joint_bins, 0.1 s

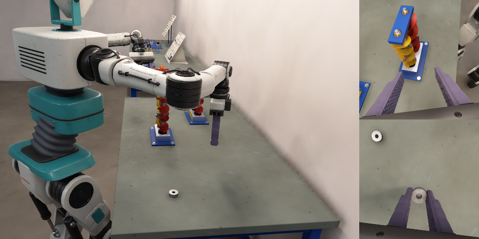R joints 102 96 -103 113 -92 89 -101, 333 -484 160, 1 -1 -100, 88 47 0, 28. L joints 86 26 -81 68 -61 85 -73, 509 40 234, -25 -53 -81, -91 42 0, 67. Torso joints 363. Base. Camera -541 -990 629, 74 57 -37, 62 -78 5

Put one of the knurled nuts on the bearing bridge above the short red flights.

129 119 132 133 132 132 142 37 128 128 128 128 128 128 128 133 128 128 128 128
